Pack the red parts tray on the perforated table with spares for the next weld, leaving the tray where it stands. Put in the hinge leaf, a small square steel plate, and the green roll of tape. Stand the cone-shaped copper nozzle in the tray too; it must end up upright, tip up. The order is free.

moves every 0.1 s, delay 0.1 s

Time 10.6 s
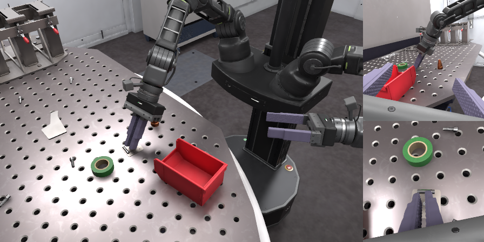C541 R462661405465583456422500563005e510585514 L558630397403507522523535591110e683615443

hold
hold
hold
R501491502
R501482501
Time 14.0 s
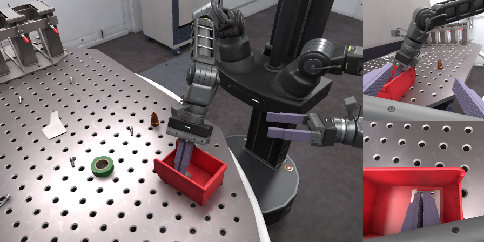C541 R499660377477583449409500541005e523598496 L558630397403507522523535591110e683615443

R500499501500500500510
R500499501500500500509
hold
hold
hold
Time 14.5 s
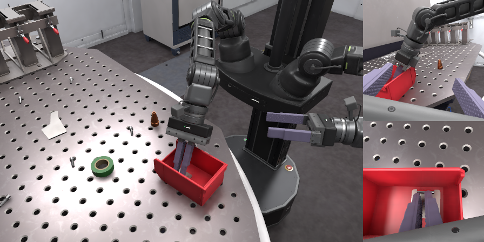C541 R499660377477583449409500541012e523598496 L558630397403507522523535591110e683615443

hold
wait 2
R501490503 L492496506499494498460
R501479503 L484493510499487496460
R501468504 L480492513499484494460
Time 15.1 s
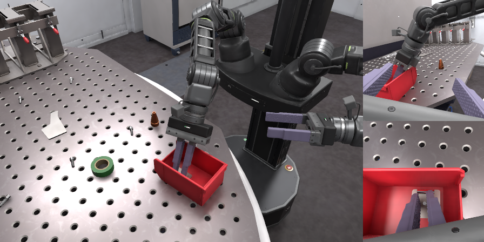C541 R499659377477583449409500541014e524597496 L556630398402508519520535592110e683614444

R500462506 L480494513500484493500
R497458511500501500500 L480495512500484493460
R491459517500503500500e502481511 L480495512501484493460
R480470527500504500500e494474522 L480495513502484492460
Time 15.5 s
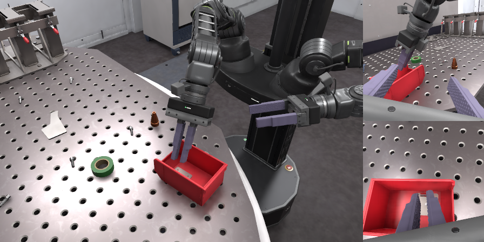C541 R499643379477583449409500541014e525593498 L547627403402518495501534594087e684602452

R471484537500505500500 L480496513502484492463
R466492541499506500500 L480497513503485492500
R466495541500506501500 L482497513504486492500
R466497541500506501500 L484498512504488493500
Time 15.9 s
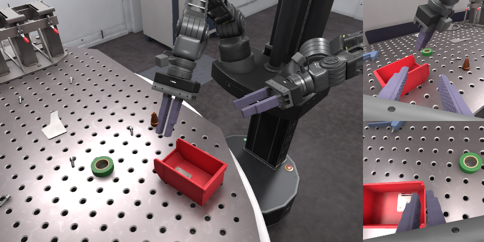C541 R487634393473582450412500548014e519580511 L538626407409531473483531593051e676584458

R466496541500507500500 L486499510503490494500
R467496541500507500500 L489498508503492495500
R467496541500507500500 L490499508503493495500
R466496541500507500500 L490499508503494496500
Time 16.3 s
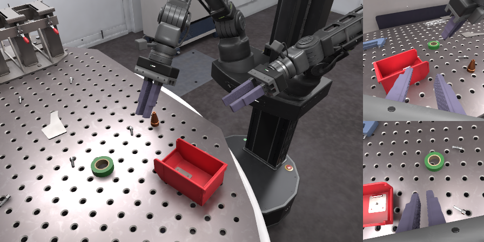C541 R472633411467582452418500557014e514573525 L532626411418541461471528592041e662567467

R466496541500507500500 L491499508503496497500
R467496541500507500500 L492499507502497497500
R467496541500507501500 L493500506502497497500e480489515
R467496540500507501500 L493499506503496497500e483492512
